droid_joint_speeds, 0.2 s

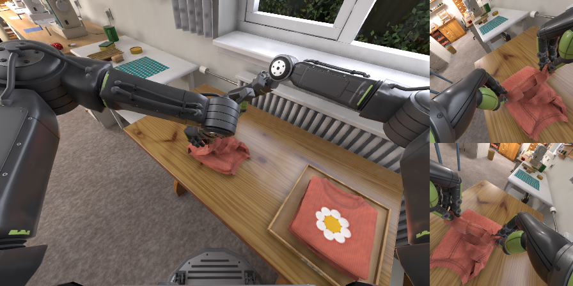R joints 94 33 -95 77 113 -53 -11, 563 -67 124, -18 14 -97, 61 79 1, 0, tips 15 39 124, 22 51 126, 5 49 126, -13 47 122, -28 49 110. L joints 106 13 -105 111 68 -96 145, 460 18 123, 16 -16 -97, -73 -69 0, 0, tips 16 -39 125, 21 -54 127, 5 -50 126, -13 -47 122, -28 -49 109. Torso joints 288. Base. Head 0 49. Camera 101 -1 514, 66 0 -75, 0 -100 0

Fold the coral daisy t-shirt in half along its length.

[-0.07, 0.08, 0.00, 0.09, -0.04, 0.06, -0.06, 1.00, 0.000, 0.000, 0.000, 0.000, 0.000, 0.000, 0.000, 0.000, 0.000, 0.000, 0.000, 0.000, 0.000, 0.000, 0.000, -0.06, -0.07, -0.03, 0.02, -0.04, -0.02, 0.10, 1.00, 0.000, 0.000, 0.000, 0.000, 0.000, 0.000, 0.000, 0.000, 0.000, 0.000, 0.000, 0.000, 0.000, 0.000, 0.000, 0.000, 0.000, 0.000, 0.00, 0.00, 0.00]
